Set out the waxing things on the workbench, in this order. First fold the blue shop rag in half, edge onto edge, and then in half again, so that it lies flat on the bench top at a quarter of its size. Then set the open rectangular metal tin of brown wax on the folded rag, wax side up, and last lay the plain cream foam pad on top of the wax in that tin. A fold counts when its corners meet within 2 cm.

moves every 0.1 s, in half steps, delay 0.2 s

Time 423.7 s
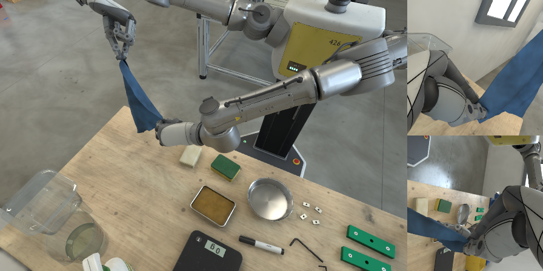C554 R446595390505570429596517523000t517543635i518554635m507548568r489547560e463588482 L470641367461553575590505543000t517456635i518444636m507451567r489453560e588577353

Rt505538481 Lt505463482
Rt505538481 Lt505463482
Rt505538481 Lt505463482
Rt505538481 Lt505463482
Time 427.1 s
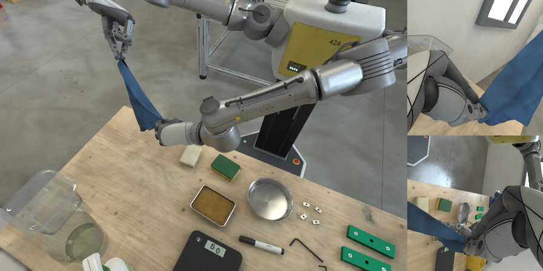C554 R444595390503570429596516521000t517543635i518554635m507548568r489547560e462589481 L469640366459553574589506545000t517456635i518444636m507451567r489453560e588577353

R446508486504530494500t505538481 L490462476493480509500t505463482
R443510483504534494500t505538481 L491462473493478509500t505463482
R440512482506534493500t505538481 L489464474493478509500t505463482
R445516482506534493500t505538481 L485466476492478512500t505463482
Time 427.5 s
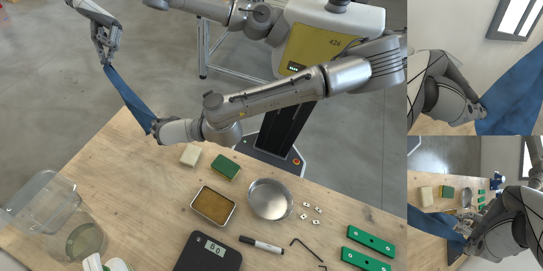C554 R431598386492573432599511500000t517543635i518554635m507548568r489547560e461591476 L466633361446553565581514556000t517456635i518444636m507451567r489453560e591573351

R446522482505534496500t505538481 L484468474494480511500t505463482
R449530478505534496500t505538481e496504476 L485474476495480509500t505463482
R451538477504534494500t505537482e496508476 L487476480494480507500t505463482
R456546478504536494500t505538482 L488480483493478505500t505463482
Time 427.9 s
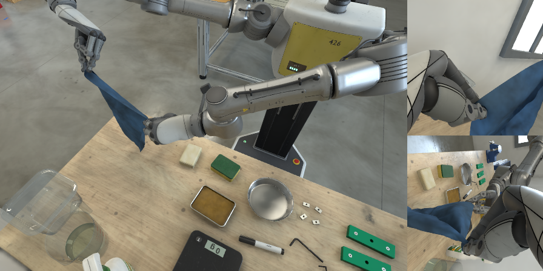C554 R418602382480576439597506477000t517543635i518554635m507548568r489547560e460592471 L461627354433552554571522567000t517456635i518443636m507451567r489453560e593575348

R459552476504536494500t505538481 L487482484494480507500t505463482
R462550477502532495500t505538481 L487484484494482507500t505463482
R467544479502528495500t505538481 L488488483495482504500t505463482
R476534484501522497500t505538481 L491490489497486503500t505463482
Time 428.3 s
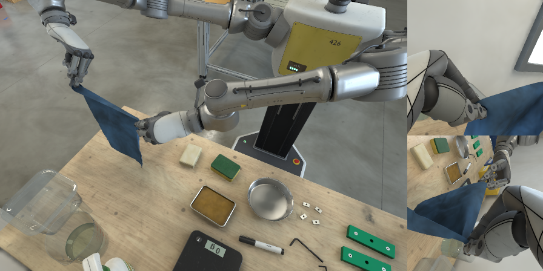C554 R408613377471580447589502454000t517543636i518554635m507548568r489547560e460595468 L457623350424551541559528575000t517456635i518443636m507451567r489453560e593579347

R483524490501516497500t505538481 L495492493497490503500t505463481
R491514495500512500500t505538481 L500494496499494503500t505463481
Rt505538481 Lt505463481
R503498501t505538481 Lt505463482
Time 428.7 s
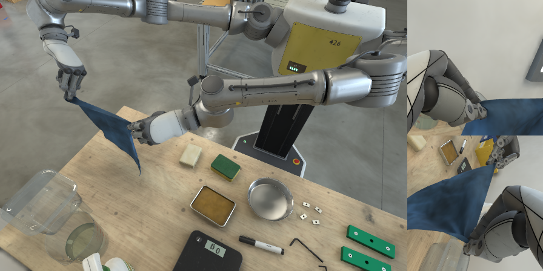C554 R402620374467582453582500443000t517543635i518554635m507548568r489547560e459598466 L455621347420551533553531579000t517456635i518443636m507451567r489453560e592580347

R503496503500500500500t505538481 Lt505463482
Rt505538481 Lt505463481
Rt505538481 Lt505463481
Rt505538481 Lt505463481
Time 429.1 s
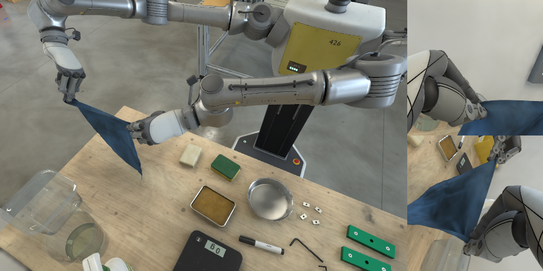C554 R402621373466582453580500441000t517543635i518554635m507548568r489547560e459598466 L454621346420550532551531580000t517456635i518443636m507451567r489453560e592581347

Rt505537481 Lt505463482
Rt505537481 Lt505463482
Rt505537481 Lt505463481
Rt505537482 Lt505463481
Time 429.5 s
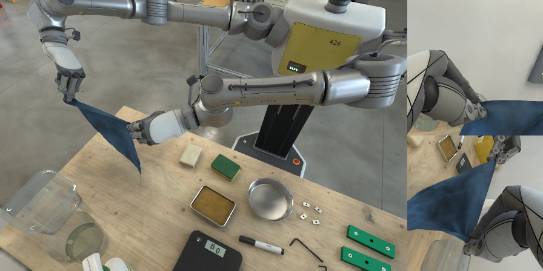C554 R402621373466582453580500441000t517543635i518554635m507548568r489547560e459598466 L454621346420550532551531580000t517456635i518443636m507451567r489453560e592581347

Rt505537482 Lt505463481
Rt505537482 Lt505463482
Rt505537482 Lt505463482
Rt505537482 Lt505463481
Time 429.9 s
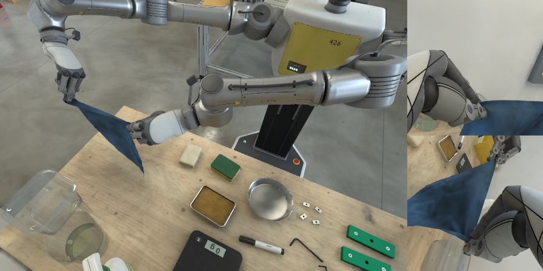C554 R402621373466582453580500441000t517543635i518554635m507548568r489547560e459598466 L454621346420550532551531580000t517456635i518443636m507451567r489453560e592581347

Rt505537482 Lt505463481
Rt505537482 Lt505463481
Rt505537481 Lt505463482
Rt505537481 Lt505463482
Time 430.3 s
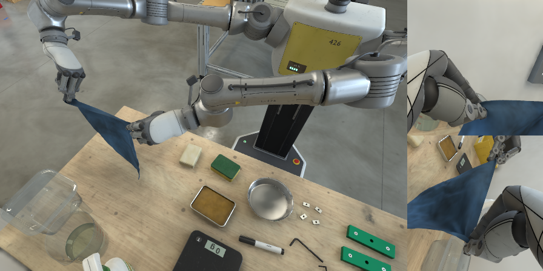C554 R402621374466582453580500441000t517543635i518554635m507548568r489547560e459598466 L454621346420550532551531580000t517456635i518443636m507451567r489453560e592581347

Rt505537482 Lt505463481
Rt505537482 Lt505463481
Rt505537482 Lt505463481
Rt505537482 Lt505463482
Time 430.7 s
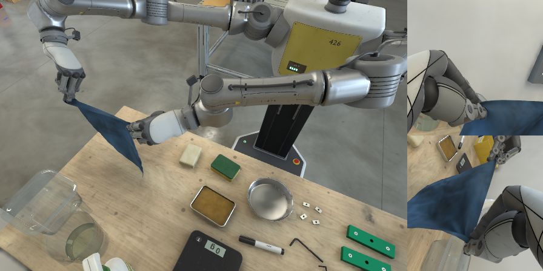C554 R402621373466582453580500441000t517543635i518554635m507548568r489547560e459598466 L454621346420550532551531580000t517456635i518443636m507451567r489453560e592581347

Rt505537482 Lt505463482
Rt505537482 Lt505463481
Rt505537482 Lt505463481
Rt505537482 Lt505463481
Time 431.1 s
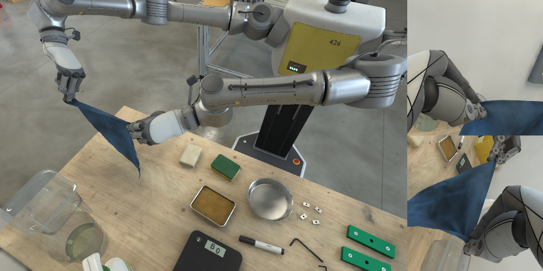C554 R402621373466582453580500441000t517543635i518554635m507548568r489547560e459598466 L454621346420550532551531580000t517456635i518443636m507451567r489453560e592581347

Rt505537482 Lt505463482e496520495
Rt505537481 Lt505463482e504542483
Rt505537482 L506498499t505463481e505562476
Rt505537482 Lt505463481e506568478
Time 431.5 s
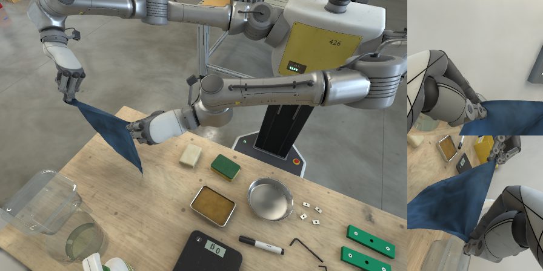C554 R402621374466582453580500441000t517543635i518554635m507548568r489547560e459598466 L454621347420550532551531580000t517456635i518443636m507451567r489453560e592582347

Rt505537482 Lt505463481e506570482
R503498503t505537482 L505498502499500503500t505463482e503580488
Rt505537482 Lt505463482e499586492
Rt505537482 Lt505463482e498588501
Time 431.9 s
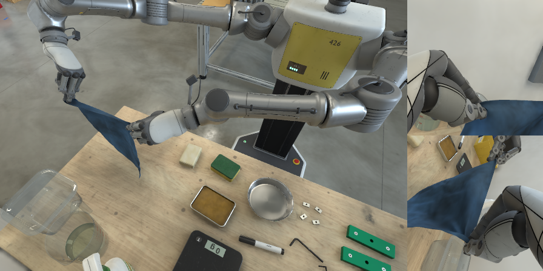C554 R402621373466582453580500441000t517543635i518554635m507548568r489547560e459598466 L454621346420551532551531580000t517456635i518443636m507451567r489453560e594598341

Rt505537482 Lt505463481e495588509
Rt505537482 L506498499t505463481e496568511
Rt505537482 L506498499501500502500t505463481e495534509
Rt505537482 Lt505463481
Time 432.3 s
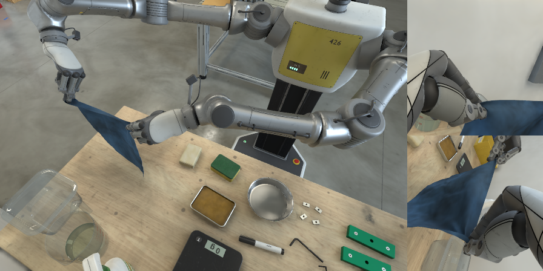C554 R402621374466582453580500441000t517543635i518554635m507548568r489547560e459598466 L454621347420551532551531580000t517456635i518443636m507451567r489453560e594612341

Rt505537482 Lt505463481
Rt505537482 Lt505463481
Rt505537482 Lt505463481
Rt505537482 Lt505463481
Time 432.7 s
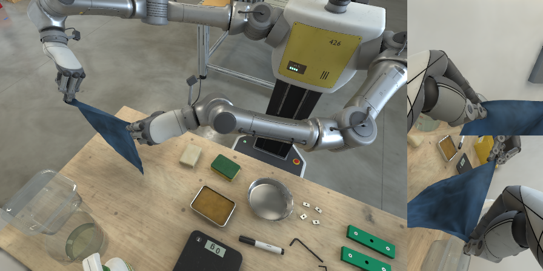C554 R402621374466582453580500441000t517543635i518554635m507548568r489547560e459598466 L454621346420551532551531580000t517456635i518443636m507451567r489453560e594616341

Rt505537482 Lt505463481
Rt505537481 Lt505463481
Rt505537482 Lt505463481
Rt505537482 Lt505463481
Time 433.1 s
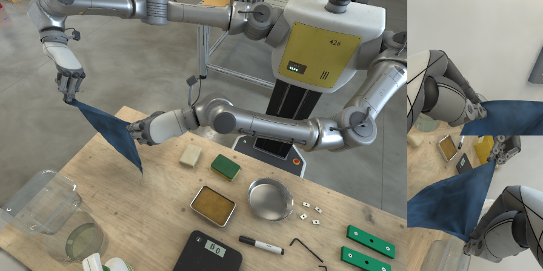C554 R402621374466582453580500441000t517543635i518554635m507548568r489547560e459598466 L454621346420550532551531580000t517456635i518443636m507451567r489453560e594616341

Rt505537482 Lt505463481
R503506503499500503500t505537482 L505504502501500497500t505463481
R503520503495500504500t505537482 L505516502506500493500t505463481
R505534507491500508500t505537481 L504530505510502487500t505463481
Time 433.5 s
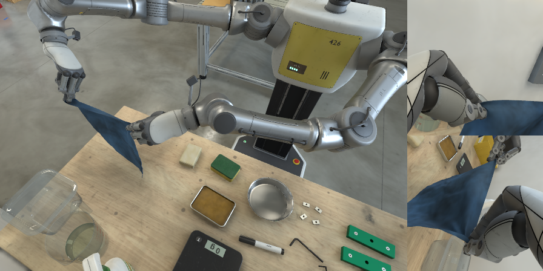C554 R402621374466582453580500441000t517543635i518554635m507548568r489547560e459598466 L454621346420550532551531580000t517456635i518443636m507451567r489453560e594616341

R507548510486500513500t505537481 L504542509512504482500t505463481
R515548524487500510500t505537481 L511542519513502479500t505463481
R523538543t505537482e509498561 L523534538512502482500t505463481
R530526555500500500500t505537482e512482558 L531524552510500483500t505463481
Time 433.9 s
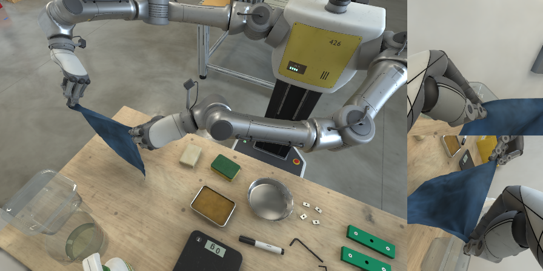C554 R402628374462577449580500441000t517543635i518554635m507548568r489547560e459601474 L454628347425555536554522581000t517456635i518443636m507451567r489453560e593616342

R534518559t505537482e516474556 L535518557509500485500t505463481
R533514556502500499500t505537482 L533514556509500485500t505463481
R528512549t505537482 L527512547508500488500t505463482
R521510539504498498500t505537482 L520508537505502491500t505463481
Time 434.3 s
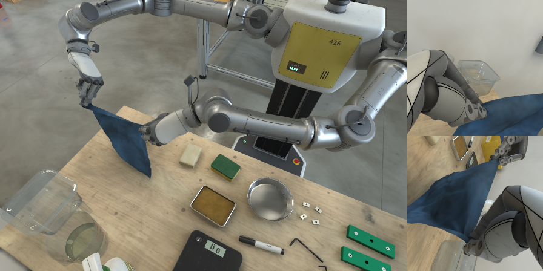C554 R408635385460575447580500440000t517543635i518554635m507548568r489547560e464595491 L460635358432561541556507582000t517456635i518443636m507451567r489453560e594617341

R514508529t505537482 L516506526503502492500t505463481
R510504518t505537482 L512502517t505463481
R506500508499500498500t505537482 Lt505463481
Rt505537482 Lt505463481
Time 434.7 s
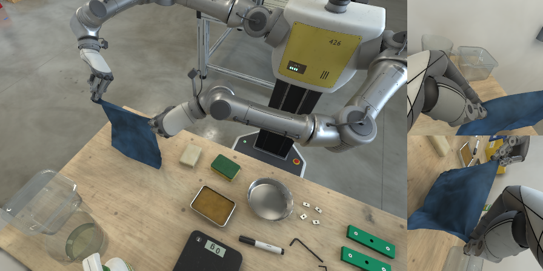C554 R411637392461576449580501440000t517543635i518554635m507548568r489547560e466590496 L463637365436564543557501582000t517456635i518443636m507451567r489453560e594616341

Rt505537482 Lt505463481
Rt505537481 Lt505463481
Rt505537482 Lt505463481
Rt505537482 Lt505463481
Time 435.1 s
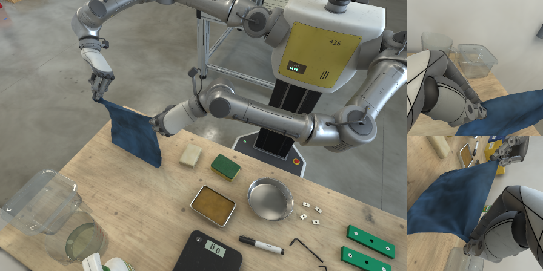C554 R411638393462576448580500441000t517543635i518554635m507548568r489547560e466591496 L464637365437564543557500582000t517456635i518443636m507451567r489453560e594616341

Rt505537481 Lt505463481
Rt505537481 Lt505463481
Rt505537482 Lt505463481
Rt505537482 Lt505463481
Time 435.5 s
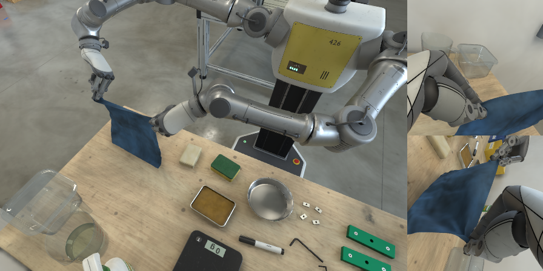C554 R411638393462577448580500441000t517543635i518554635m507548568r489547560e466591496 L464637366437564543557500582000t517456635i518443636m507451567r489453560e594616341

Rt505537482 Lt505463481
Rt505537482 Lt505463481
Rt505537481 Lt505463481
Rt505537481 Lt505463481
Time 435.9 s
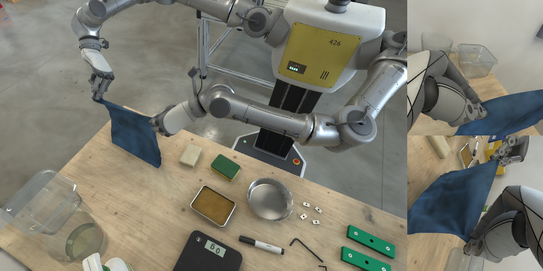C554 R411638393462577448580500441000t517543635i518554635m507548568r489547560e466591496 L464637365437564543557500582000t517456635i518443636m507451567r489453560e594616341

Rt505537482 Lt505463481
Rt505537482 Lt505463481
Rt505538481 Lt505463481
Rt505538481 Lt505463481
Rt505537481 Lt505463481
Rt505537482 Lt505463481
Rt505537481 Lt505463481
Rt505537482 Lt505463481
Rt505537481 Lt505463481
